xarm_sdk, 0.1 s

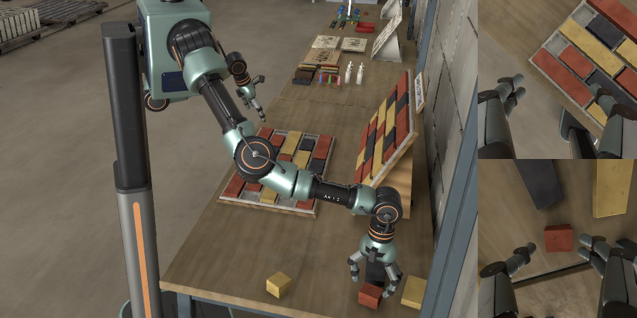R 427 -626 919, 0 1 -100, 66 -76 -1, 66, tips 0 -42 145, 12 41 147, -12 40 146. L 400 289 1010, 39 14 -91, 16 -98 -8, 102, tips 0 60 146, 12 -59 147, -12 -59 147. Base. Camera -146 -1456 1791, 23 85 -48, 97 -26 0
right.set_servo_cartesian([427.4, -626.1, 918.8, -179.6, 0.0, 41.0])
right.set_gripper_position(444)
right.move_thumb(0.0, -42.2, 145.0)
right.move_index(11.5, 41.4, 146.6)
right.move_middle(-11.5, 40.2, 146.4)
left.set_servo_cartesian([399.8, 289.5, 1010.0, -174.8, -24.2, 6.9])
left.set_gripper_position(686)
left.move_thumb(0.0, 59.8, 145.8)
left.move_index(11.5, -59.3, 146.7)
left.move_middle(-11.5, -58.8, 146.7)
base.move(0.0, 0.0, 0.0)

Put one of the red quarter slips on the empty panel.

right.set_servo_cartesian([428.2, -626.1, 903.2, -179.8, 0.0, 41.0])
right.move_thumb(0.0, -42.4, 145.1)
right.move_index(11.5, 41.0, 145.8)
right.move_middle(-11.5, 40.5, 146.4)
left.set_servo_cartesian([399.9, 289.6, 1009.9, -174.9, -24.2, 6.9])
left.set_gripper_position(687)
left.move_thumb(0.0, 59.3, 145.4)
left.move_index(11.5, -58.9, 146.7)
left.move_middle(-11.5, -59.4, 147.2)
